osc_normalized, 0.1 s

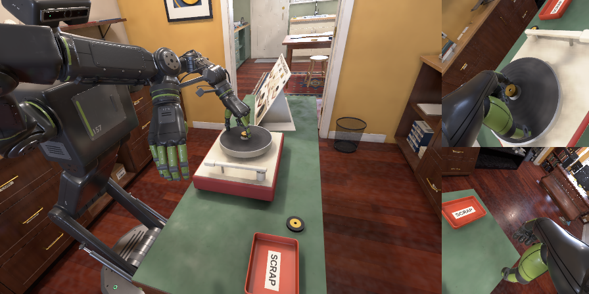R 452 -142 1074, 0 0 -100, 43 -90 0, 60, tips 15 9 124, 21 84 125, 4 84 125, -12 85 122, -27 83 111. L 473 227 955, 0 0 -100, -91 42 0, 60, tips 15 1 124, 16 -104 123, 6 -44 74, -10 -40 66, -21 -39 59. Base. Camera 691 -486 1377, -32 77 -55, 94 32 -9

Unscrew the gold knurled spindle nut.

[0.000, 0.000, 0.000, 0.000, 0.000, 0.000, -0.25, 0.000, 0.000, 0.000, 0.000, 0.000, 0.000, 0.000, 0.000, 0.000, 0.000, 0.000, 0.000, 0.000, 0.000, 0.000, 0.031, -0.006, 0.002, 0.000, 0.000, 0.000, -0.15, 0.000, 0.000, 0.000, 0.000, 0.012, 0.004, 0.000, 0.000, 0.000, 0.000, 0.000, 0.000, 0.000, 0.000, 0.000, 0.001, 0.001, 0.001]
